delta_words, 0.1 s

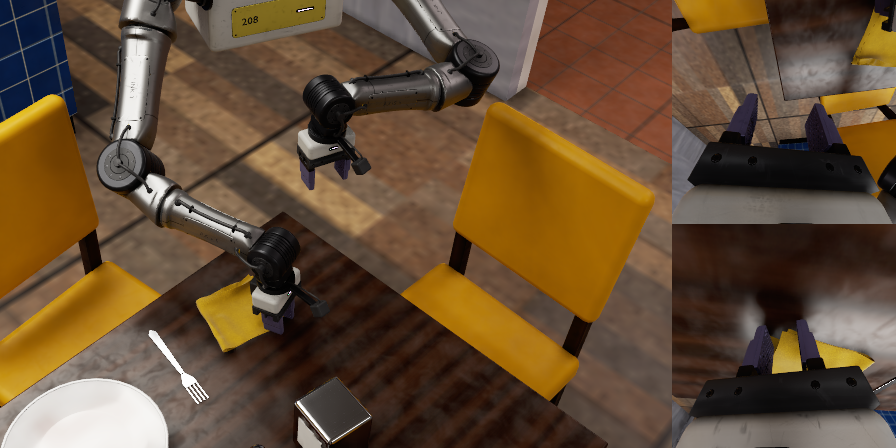R -31 1338 1060, 6 100 -3, -43 0 -90, 31. L 45 1150 1262, 1 100 1, -89 1 -47, 60. Base. Camera 2103, 4 71 70, 100 -6 0

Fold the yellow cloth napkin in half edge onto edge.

R down 3 away 1 close 10 L right 0 B500500500
